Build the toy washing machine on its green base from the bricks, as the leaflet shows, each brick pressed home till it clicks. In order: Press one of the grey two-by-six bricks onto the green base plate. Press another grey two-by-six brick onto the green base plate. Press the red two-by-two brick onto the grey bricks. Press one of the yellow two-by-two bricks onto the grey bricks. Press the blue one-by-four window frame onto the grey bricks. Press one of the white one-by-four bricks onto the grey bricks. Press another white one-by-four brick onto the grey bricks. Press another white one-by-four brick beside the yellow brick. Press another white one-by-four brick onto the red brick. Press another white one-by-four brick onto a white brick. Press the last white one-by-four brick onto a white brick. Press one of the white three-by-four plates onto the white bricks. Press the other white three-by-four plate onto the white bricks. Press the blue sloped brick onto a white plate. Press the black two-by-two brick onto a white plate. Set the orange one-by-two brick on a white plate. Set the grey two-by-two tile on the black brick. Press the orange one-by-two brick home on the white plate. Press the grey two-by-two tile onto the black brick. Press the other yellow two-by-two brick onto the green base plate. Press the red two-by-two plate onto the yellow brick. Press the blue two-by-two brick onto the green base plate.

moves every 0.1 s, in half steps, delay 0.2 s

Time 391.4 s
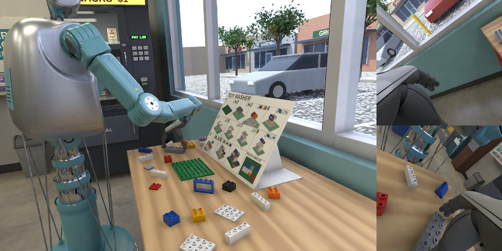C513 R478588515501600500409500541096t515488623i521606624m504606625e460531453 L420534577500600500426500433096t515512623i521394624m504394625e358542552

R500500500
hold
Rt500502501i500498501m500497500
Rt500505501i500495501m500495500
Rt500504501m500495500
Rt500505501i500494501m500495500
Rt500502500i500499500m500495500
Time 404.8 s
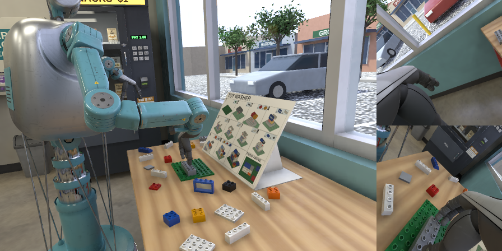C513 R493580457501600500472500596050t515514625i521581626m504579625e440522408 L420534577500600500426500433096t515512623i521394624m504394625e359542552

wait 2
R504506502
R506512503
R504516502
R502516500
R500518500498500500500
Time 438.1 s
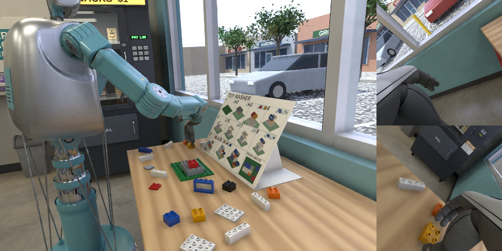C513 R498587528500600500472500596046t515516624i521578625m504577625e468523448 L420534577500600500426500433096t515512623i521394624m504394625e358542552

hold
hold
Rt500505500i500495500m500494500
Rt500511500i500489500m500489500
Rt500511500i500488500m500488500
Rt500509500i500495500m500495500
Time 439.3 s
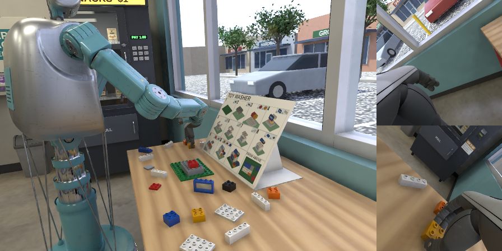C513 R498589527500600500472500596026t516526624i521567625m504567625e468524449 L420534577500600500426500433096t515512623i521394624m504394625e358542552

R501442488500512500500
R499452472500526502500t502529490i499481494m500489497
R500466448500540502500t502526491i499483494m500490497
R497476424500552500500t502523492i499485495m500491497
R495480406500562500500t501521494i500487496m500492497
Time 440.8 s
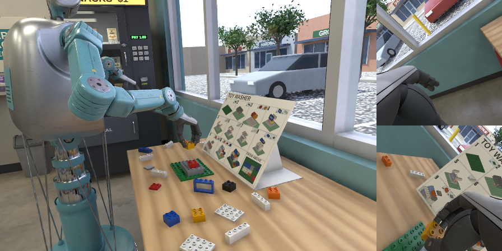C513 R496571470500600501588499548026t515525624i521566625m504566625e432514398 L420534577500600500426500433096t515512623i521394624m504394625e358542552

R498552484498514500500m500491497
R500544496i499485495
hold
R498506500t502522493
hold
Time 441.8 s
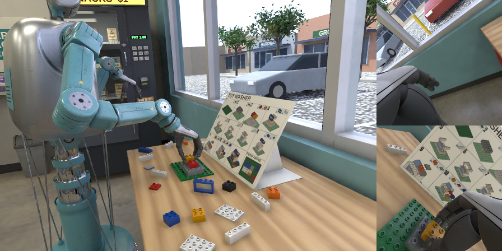C513 R496581463500600500595500531026t516525624i521566625m504566625e425520401 L420534577500600500426500433096t515512623i521394624m504394625e358542552

R502506498
R500506500t501521494m500492497
R500506500
hold
hold
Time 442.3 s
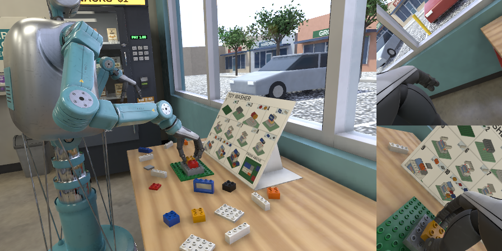C513 R497582462500600500594500533026t516525624i521566625m504566625e425519401 L420534577500600500426500433096t515512623i521394624m504394625e358542552

R500508500
R498512500
R498516498
R500520498
R500520498
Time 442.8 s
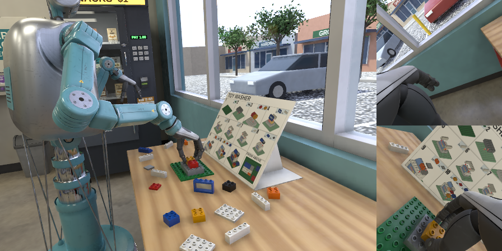C513 R497583462500600500594499534026t515525624i521566625m504566625e425520401 L420534577500600500426500433096t515512623i521394624m504394625e358542552

R498520498
R498522498t502524493
Ri500485495m501492497
Rt502525492
Rt502526492i500484495
Rt501520494i500488496m500494498
R498518498t500507499i500496499m500498500
R498514498t500499500i500501500m500501500
R498510498t500499500i500502500m500502500
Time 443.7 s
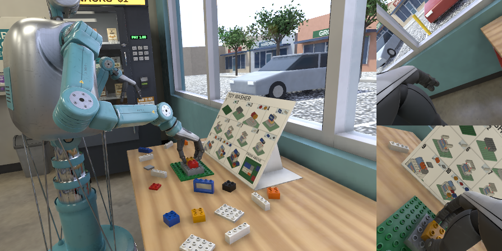C513 R497584462500600501594499533026t515525624i521565625m504565624e425520401 L420534577500600500426500433096t515512623i521394624m504394625e358542552

R498508498t500498500i500502500m500502500
R498504500t500498500i500503500m500502500
R498500500t500494500i499507500m500507500
Rt500494500i500509500
R500496500t500497501i500509501
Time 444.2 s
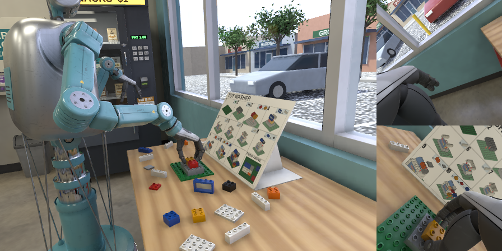C513 R497584462500600500594500533031t515522624i521568625m504568625e425520401 L420534577500600500426500433096t515512623i521394624m504394625e358542552

R500482500i500503501m500503501
R500466500
R500460500i500498500
R498462500
R500476500
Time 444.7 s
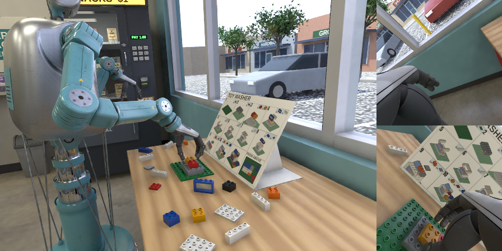C513 R496578462500600500594500533043t515518625i521576626m504575626e426518399 L420534577500600500426500433096t515512623i521394624m504394625e358542552

hold
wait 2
Rt500499500i500501500m500499499
Rt500493501i499509502m500490495
Rt500482501i497520501m501477480
Rt500474499i495526498m502471461
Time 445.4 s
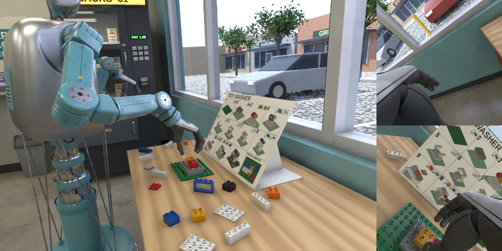C513 R496575462500600500594500533043t515517625i521578626m504573624e426517399 L420534577500600500426500433096t515512623i521394624m504394625e358542552

Rt500476497i495521496m502479456
Ri497512497m501491470
hold
Rm500499495
hold
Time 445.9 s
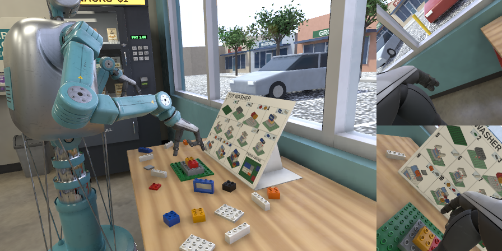C513 R497575462500600500594500533071t515489623i515606624m506544577e426517399 L420534577500600500426500433096t515512623i521394624m504394625e358542552

hold
hold
hold
R507498473500512500500t500504501i500499500e491494493
R512496444500526500500t500511502i500494502e479492490
R514496430500532500500i500489501e471496493
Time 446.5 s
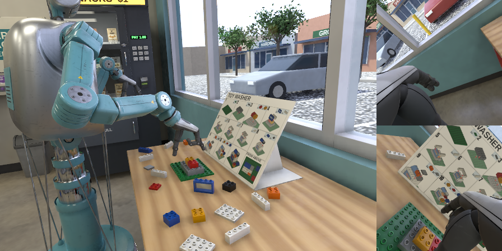C513 R497574460500600500595500530071t515488623i515605624m506543574e426516398 L420534577500600500426500433096t515512623i521394624m504394625e358542552

R516498426500534500500t500508501i500491501
R517498424500536500500t500504500
R517498424498536500500t500502500i500499500
R517500424498536500500t500510500i500490501m500500498
R515504424498534500500t500502500i500497500m500501500
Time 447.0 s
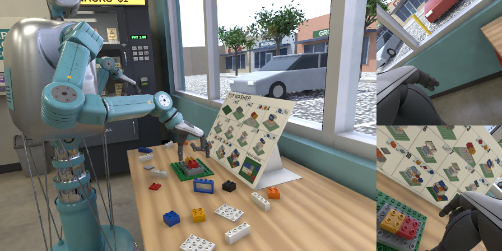C513 R501574443500600501600500502054t515500625i516595625m506543574e419516397 L420534577500600500426500433096t515512623i521394624m504394625e358542552

R516506428500534500500t500499500i499500500m500500501
R516510432500534500500
R514518444498526498500i500503500
R510522461498518498500
R504514481500510500500
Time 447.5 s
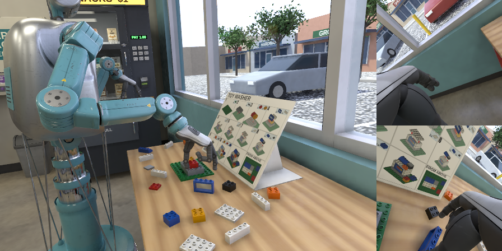C513 R506576422500600500595500470052t515501625i515593626m506543575e415519399 L420534577500600500426500433096t515512623i521394624m504394625e358542552

R501504494
hold
hold
R500506498498500500500e502498498
R500514496
R500520496498500498500
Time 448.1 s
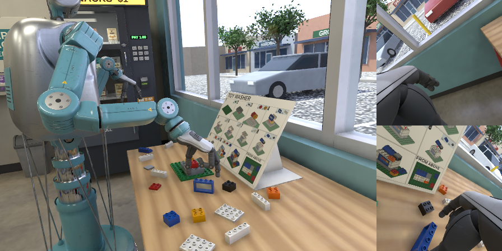C513 R506578419500600500594500466053t515501625i515593626m506543575e416520400 L420534577500600500426500433096t515512623i521394624m504394625e358542552

R500524498
R498526500
R500526500
R500522500
R500520500
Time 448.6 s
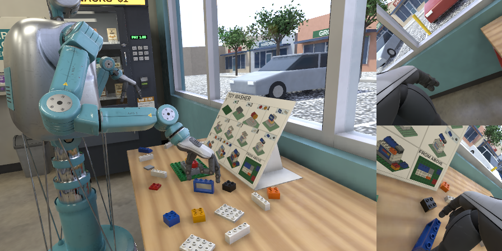C513 R506583419500600499594499465053t515501625i515593626m506543575e415521402 L420534577500600500426500433096t515512623i521394624m504394625e358542552

R500512500
hold
R500500500
hold
Rt500501500i500499500
Rt500507500i500493500
Rt500511500i500490500
Rt500510500i500490500
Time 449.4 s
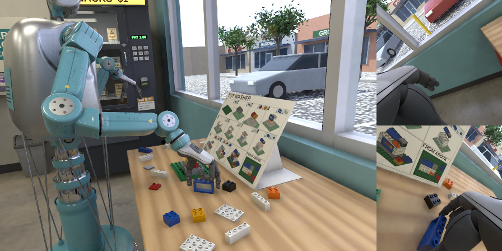C513 R506587419501600499594499466052t515501625i515593626m506543575e415523403 L420534577500600500426500433096t515512623i521394624m504394625e358542552

Rt500509500i500491500
Rm500500499
Rt501518498i501482498m500500497
Rt502530495i503471495
R500496500t502530494i503470494m500500497
R500472500t502533493i503467493m500500497
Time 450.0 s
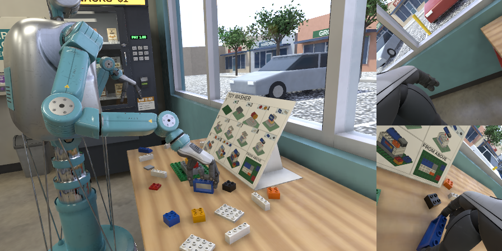C513 R506587419500600499594499465038t515510625i515583626m506543573e415523403 L420534577500600500426500433096t515512623i521394624m504394625e358542552

R500448500500496500500m500500497
R498452504500484502500m500500497
R501466510500472502500m500500497e508456463
R500474518500458500500e511444458
R499474526500448500500t502530494i503469493m500500497
